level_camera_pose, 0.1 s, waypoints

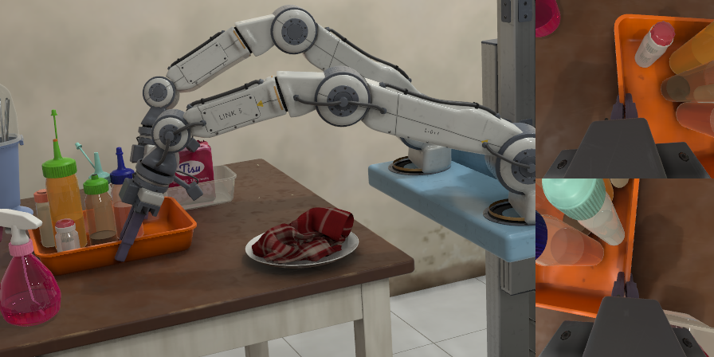R -299 542 1715, -23 94 -27, -33 18 93, 2. L -309 542 1493, -48 88 0, -33 -18 93, 2. Camera 1316, -2 28 96, 100 8 0
R425635679477594473467518593002 L423635623452588500467482593002

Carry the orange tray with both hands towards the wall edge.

R425635679477594474467517593024 L423636623453588499467483593024
